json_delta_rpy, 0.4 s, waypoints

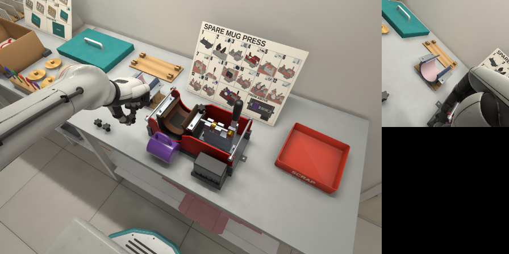R 507 177 169, -1 0 -100, 96 29 -1, 10, tips 21 44 176, 22 88 178, 10 64 89, -14 60 80, -31 59 73. Base. Camera 223 -234 730, 50 31 -81, 51 -86 -2

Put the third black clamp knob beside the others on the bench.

{"arm": {"position": {"x": -16.9, "y": 95.4, "z": -72.4}, "rotation": {"roll": 0.3, "pitch": -0.2, "yaw": -14.1}, "grip": 0.00, "thumb": {"thumb_x": 1.8, "thumb_y": 18.0, "thumb_z": -4.9}, "index": {"index_x": 3.5, "index_y": -18.3, "index_z": -5.5}, "middle": {"middle_x": -0.1, "middle_y": 0.2, "middle_z": 0.1}, "ring": {"ring_x": -0.6, "ring_y": -0.2, "ring_z": 0.2}, "little": {"little_x": 0.5, "little_y": 0.0, "little_z": 0.0}}, "base": {"forward": -0.2, "left": 0.1, "turn_left": 0.0}}
